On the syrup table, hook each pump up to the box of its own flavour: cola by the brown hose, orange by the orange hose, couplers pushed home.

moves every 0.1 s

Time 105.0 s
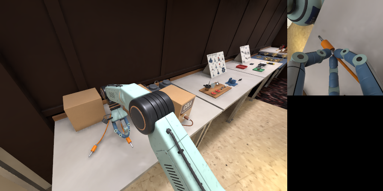C533 R475620337536578448456563564007t500483645i508502647m491501647e505547303

R505502500501492500500t500501500
R506502500502489501500
R508503500502486501500
R510502501502483501500
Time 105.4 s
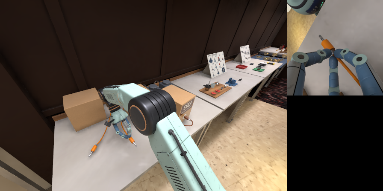C533 R479621337543579457444561556006t500483645i508502647m491501647e505545300

R512502502502480501500i490497495m511497495
R513501502502479501500t500501499
R514500503502478501500
R514498504502477501500
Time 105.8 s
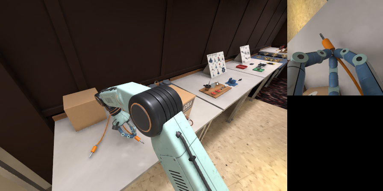C533 R484621339552581472430559540006t500484644i508501647m491500647e506539295

R514498505502477500500t500501500m511498495
R514497505501477500500
R513496505501477500500
R513495506501478500500
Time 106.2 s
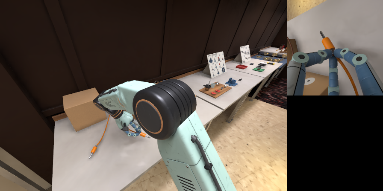C533 R491620342558582496419558511005t500485644i509501647m492500647e510532289

R513495505500478500500
R513494505500477500500
R513494504501477501500
R513494503501477501500
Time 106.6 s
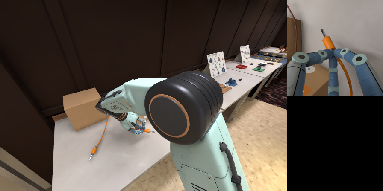C533 R496618344556582513419557487005t500485644i509501647m491500647e516525282

R513493502500477500500
R513493501500478501500
R513495500501478501500
R513496499501477501500
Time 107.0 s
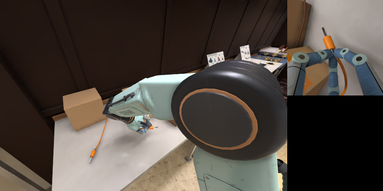C533 R502615345546582534429557458005t500485644i509501647m491500647e525518274

R512497501500477501500
R512499502500478501500
R511501504500478500500
R510502505500477500500
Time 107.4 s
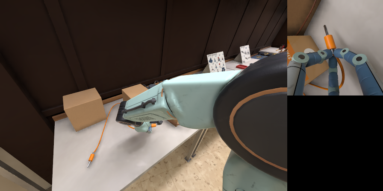C533 R506615347532582547447557437005t500485644i509501647m491500647e534513266

R509504506500477499500
R509505506501477499500m512499495
R508506506501477499500
R507506507501478498500
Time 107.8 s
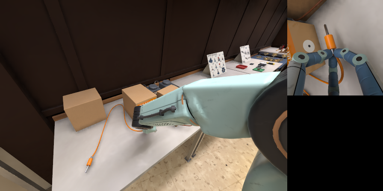C533 R509617350518582555469558424005t500485644i509501647m491499647e539511260

R507506507501478498500
R507506507501477498500
R508507507501477497500i489498495
R508507507501478497500
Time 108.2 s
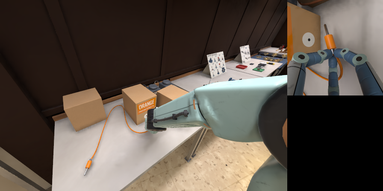C533 R512620353499580560503560420005t500485644i509501647m491499647e541510258

R509507507502478498500
R510507506502478498500
R511506505503478498500
R511505504503478498500
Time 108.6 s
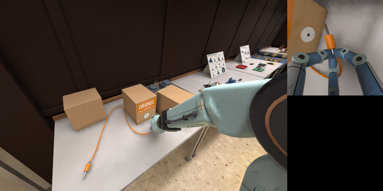C533 R516623356484579559527561426005t500485644i509501647m491499647e541511259

R511504501504478498500
R510504499505478499500
R509502497505478500500
R509501497505479500500
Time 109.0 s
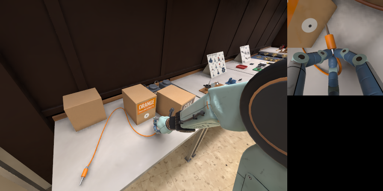C533 R520624355464575556553566446005t500485644i508501647m491499647e541511262

R507500497505481501500
R503499498505484501500
R499498503505487501500
R496499508503491501500
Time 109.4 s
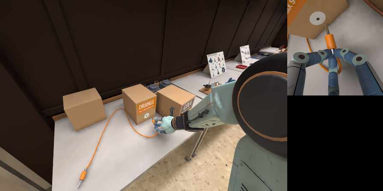C533 R521623355451570552562570464005t500485644i508501647m491499647e542512267

R496500507501495501500
hold
hold
hold
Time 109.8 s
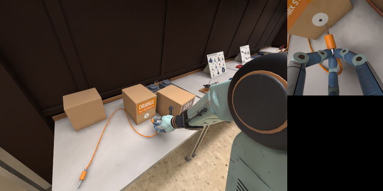C533 R520623356449570550563570466005t500485644i508501647m491499647e542513269

hold
hold
R499499502500495495500
R499498504500490490500
R499498506499488488500
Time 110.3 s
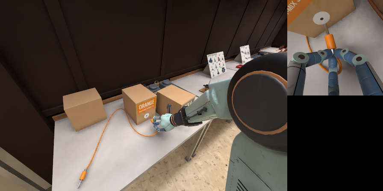C533 R520623357451575546572564472005t500485644i508501647m491499647e542513269

R499498505499489489500
R499499503499493493500
hold
hold
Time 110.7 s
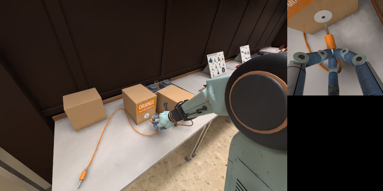C533 R519623358454579541579557477005t500485644i508501647m491499647e542513270

hold
R499496506501500500500
R497493511
R496497509
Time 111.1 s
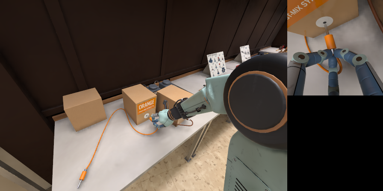C533 R519621361454579541579557478005t500485644i508501647m492499647e542513270

R495503505
R496505502501500500500
R496505501
R497504501
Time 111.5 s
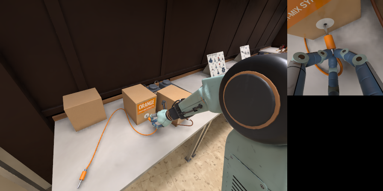C533 R517623362454579542579557478004t500485644i508501647m492499647e541514272

R497503502
R496501505501500501500
R495500508502500501500t500499501
R495500508
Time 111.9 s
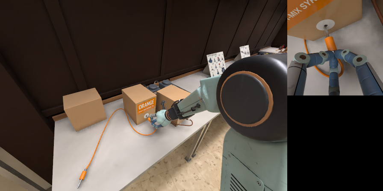C533 R516624364454578543579558479002t500490642i507504647m491502648e541515274

R496501506501500501500
R496501506
Rm513495494
R496500505t500495503
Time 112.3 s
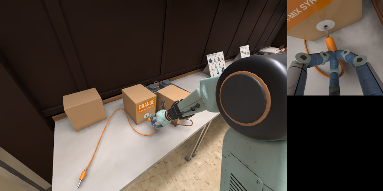C533 R516624364453577543578559479002t500491642i507505648m491503648e541515274

R499500501499500499500
R502500497498500499500
R505499493
R507497491t500498501i489496495
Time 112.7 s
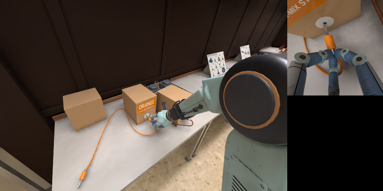C533 R518623361454578542579558478004t500486644i508501647m492499647e542514272

R508497489m512498495
R507499490
Rt500501500i488497495
Ri488497494
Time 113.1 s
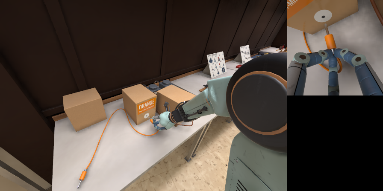C533 R520623358454578542579558478004t500486645i508501648m492499648e542513269

R500500500
Ri488497494m513498494
hold
hold
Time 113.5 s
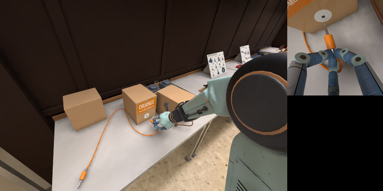C533 R520623358454578542579558478003t500487645i508501648m492499648e542513269

R497496506500500496500
R494492512500501493500
R493496511500501495500
R495502506
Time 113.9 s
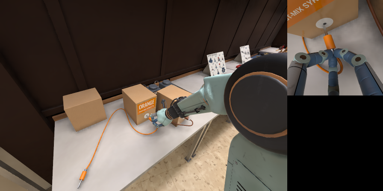C533 R518621362460581542582552477003t500487645i508501648m492499648e541513269

R496505502
R497504501
R498504501
R498503502
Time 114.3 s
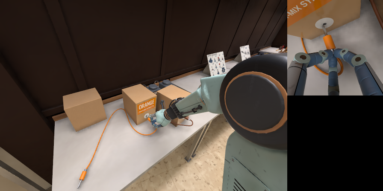C533 R517623362460581542582552477003t500487645i508501648m492499648e541514271

R496502505501500501500
R494501508503501502500
R495500508
hold
